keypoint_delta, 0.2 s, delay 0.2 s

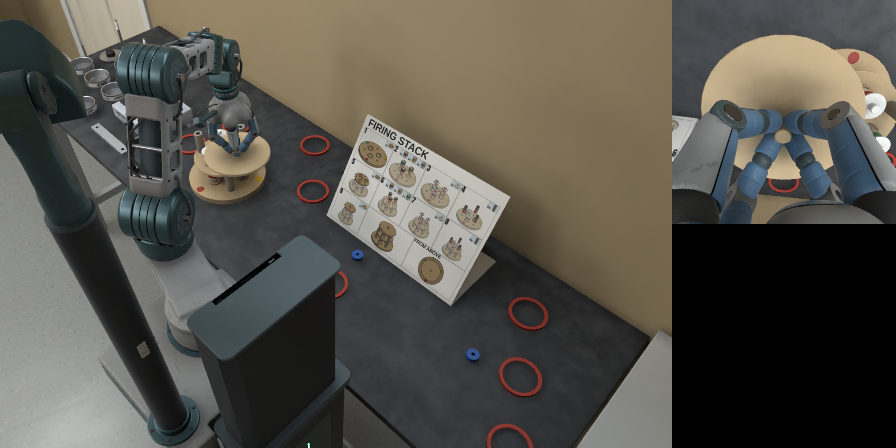R -250 938 1112, 1 100 -1, -15 1 99, 10, tips 0 -15 157, 14 0 157, 0 13 156, -15 0 157. Base. Camera 1907, 0 74 67, 100 0 0

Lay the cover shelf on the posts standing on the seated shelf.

R454501577504501514498500491t500513493i481502489m501482490r522502487 B500500500
